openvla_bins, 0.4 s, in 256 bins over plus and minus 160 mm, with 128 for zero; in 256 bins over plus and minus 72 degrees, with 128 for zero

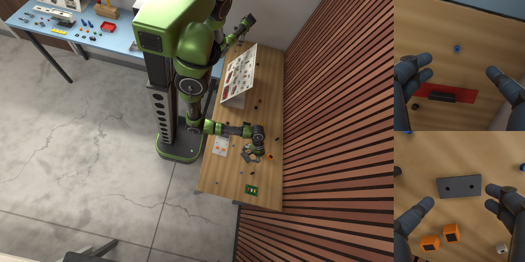R 343 158 1074, -11 40 91, -54 -80 28, 68, tips 0 -43 145, 12 42 147, -12 42 147. L 371 -788 1441, -11 39 91, 10 -91 40, 72, tips 0 45 145, 12 -44 147, -12 -44 147. Base. Camera 1069, 11 -39 -91

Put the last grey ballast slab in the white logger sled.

126 137 150 128 128 129 139 128 128 128 128 128 128 128 128 128 128 128 128 128 128 128 144 128 128 128 128 128 128 128 128 128 128 128 128
